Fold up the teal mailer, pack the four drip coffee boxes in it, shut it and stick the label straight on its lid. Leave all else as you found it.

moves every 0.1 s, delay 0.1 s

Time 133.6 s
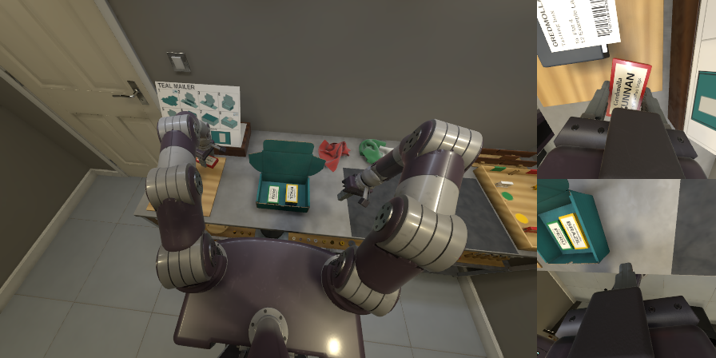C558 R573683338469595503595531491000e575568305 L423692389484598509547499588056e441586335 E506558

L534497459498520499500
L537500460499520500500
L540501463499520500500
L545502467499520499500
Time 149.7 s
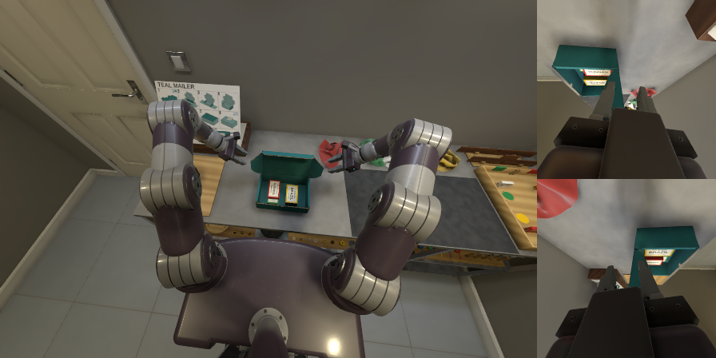C559 R567676374444580521491519402041e579579318 L470676383559580511508481598041e443577332 E506558

hold
R489503498 L509503496500501500505
R477506498500501500500 L518506493500502500500
R473506500 L523506493500501500497
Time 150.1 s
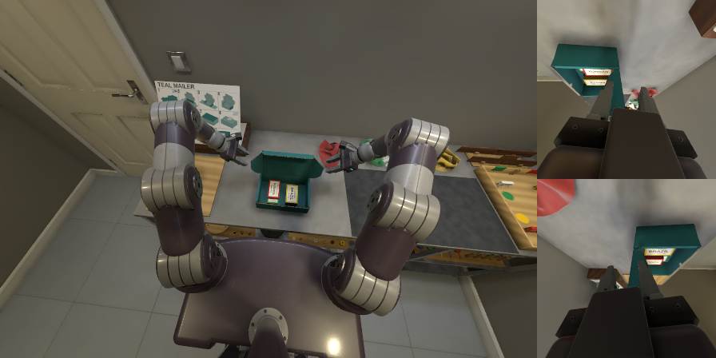C559 R562678374444580521490519402041e576579319 L474678382559580510510481598046e445578333 E506558

R473505500 L526505495500500500494
R472504500 L528505496
R470504499500500500503 L529505495
R467503500 L531504494
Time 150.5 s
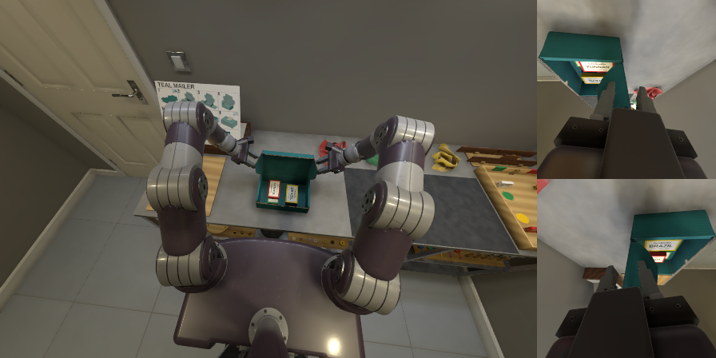C558 R548680374445581521490519402044e569578321 L488681381559580509510481598040e453579333 E506558

R466503501500500500486 L532503494500500500490
R478503502 L522502497
R491503502501500501490 L510503500500500499479
R498502500501500501480 L503504498
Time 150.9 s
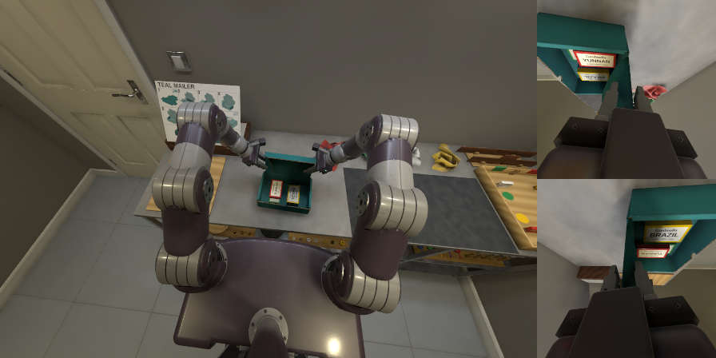C558 R541682375444580521490519402014e564579323 L495681381559580510510481598011e458579334 E506558

R498503498500500499479 L502506494500501500488
R498503498500501499500 L502505495
hold
hold
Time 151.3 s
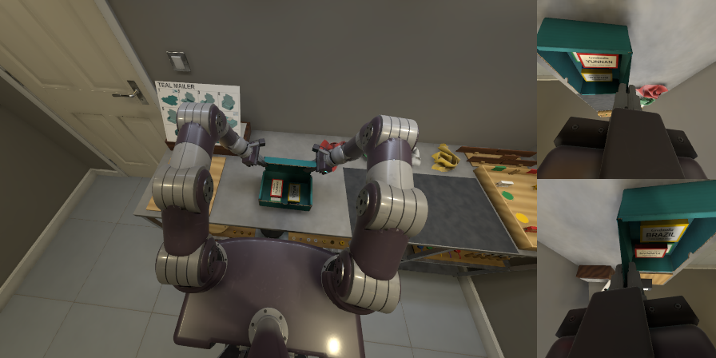C558 R541682375444580521491520402010e564579323 L495682380559580509511481598004e458579334 E506558

hold
R503497500500501500534 L497500500501499500540
R511493500502501499500 L489496501502499500500
R527488498504501499500 L473491503504499499500
R539486494506501499500 L460485504506499499500
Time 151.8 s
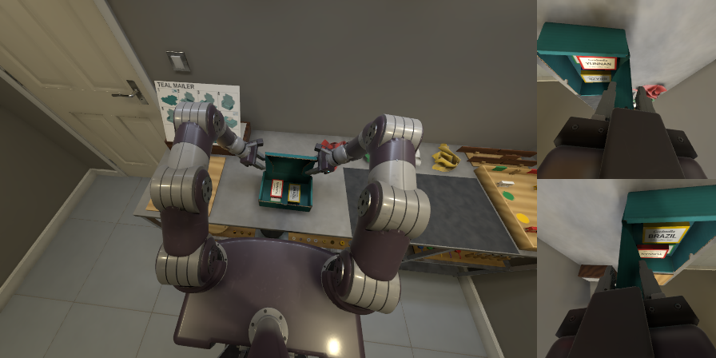C559 R548679373445580525490523403044e567577320 L487679380560579513510477597044e454578332 E506558

R543478493508501499500 L455478504508500499500
R540474493508500499500 L458474503508500499500
R525482496505500499500 L475482502505500500500
L491493501
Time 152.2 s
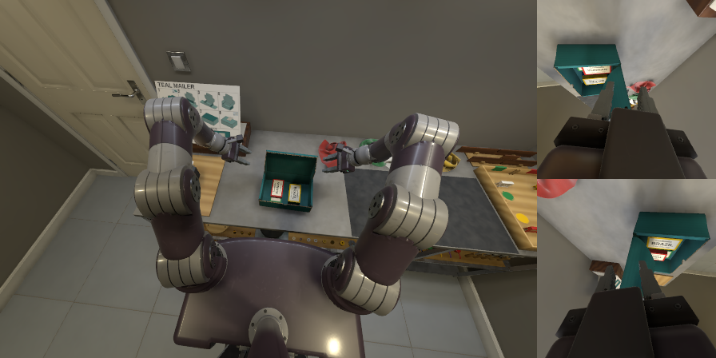C558 R562671372446578533490533406044e576572314 L473671382560577520509468594044e444572328 E506558

hold
R500500500
hold
hold
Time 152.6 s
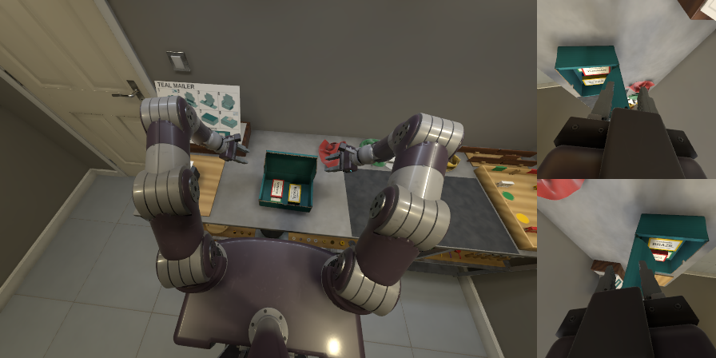C559 R562671372446578532490532406044e576572313 L473671382560577520510468594044e444572327 E506558

R500499497 L500498497
R500499497
hold
hold
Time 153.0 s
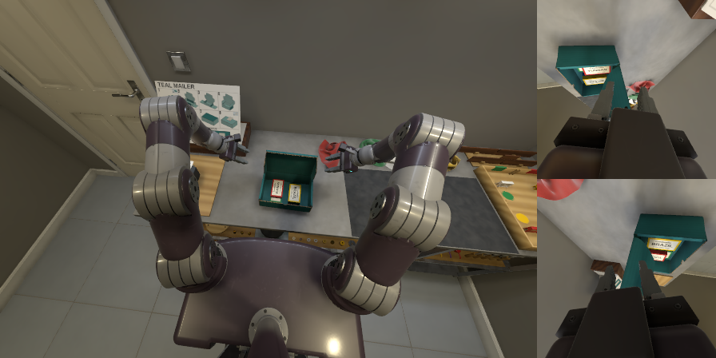C558 R562671372446578532490532406044e576572314 L473671382560577520510468594044e444572328 E506558

R501477500498500499506 L489500487498500502500
R502456501495501498512 L479500474496499505503
R492451502494501497500 L475500470495498505500
R480455507494501497518 L476501470495499505495
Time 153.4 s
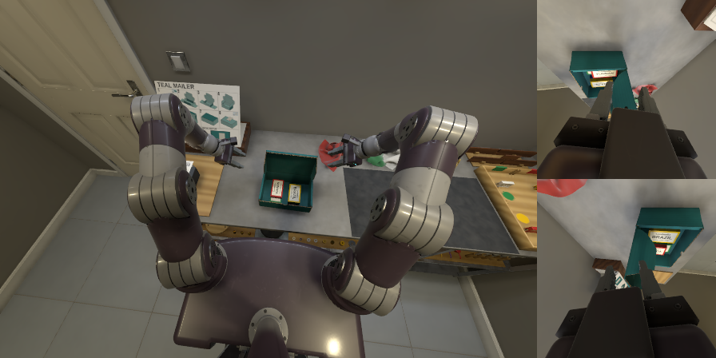C558 R562657373449581529490528404044e572562309 L466671373556581518510473596047e441568324 E506558

R467465512493501497500 L475501471495499506500
R459476514493501497516 L476500472494499506500
R455485514494501498500 L476500471494499506500
R454492514494502498506 L476500470494499506500
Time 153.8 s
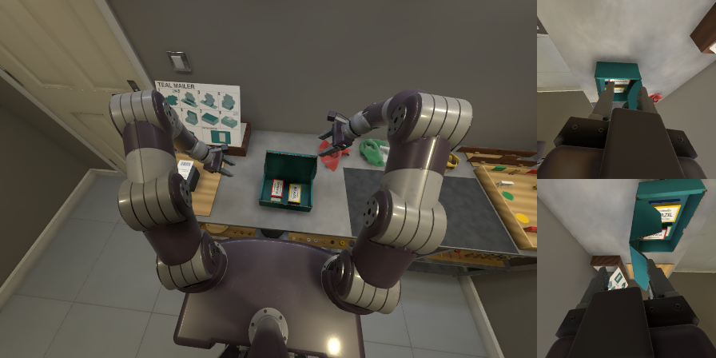C559 R545645379453586521489518402069e560557309 L455672361549587512510481598042e438563318 E506558

R453500511494502498500 L476500470494499506500
R453506509495501498506 L476499471494499506503
R461510506495501497500 L476500472495499506500
R472512504495502498500 L478500474495499506495
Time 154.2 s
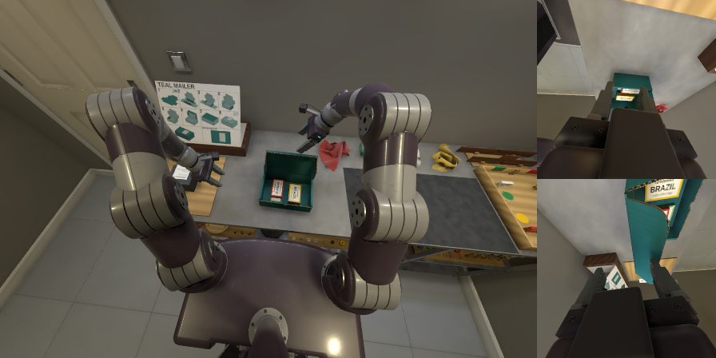C558 R526647383458590514488510401081e550561315 L445672349541591506509489599045e434559313 E506558

R486514501497501499500 L487500483
R497516496499500500494 L496499493
R499523483
R498528472501500501488
